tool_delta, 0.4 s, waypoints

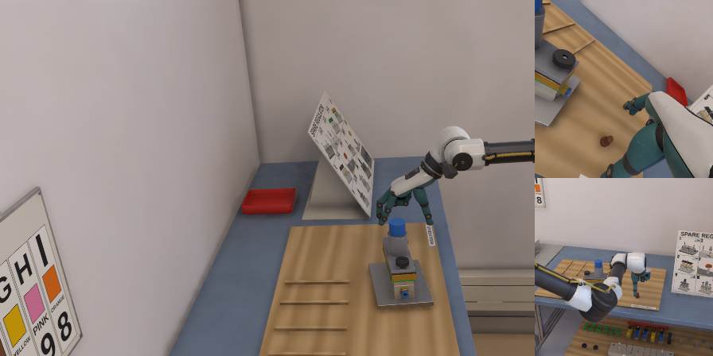R 260 702 1318, -7 100 1, -98 -7 16, 96, tips 15 -12 123, 23 104 125, 6 102 125, -10 40 67, -21 39 60. Base. Camera 776, -4 39 92, 99 12 0

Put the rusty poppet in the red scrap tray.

R500500510500500500494t500511501i501493501m500496500r500500500l500500500 B500500500
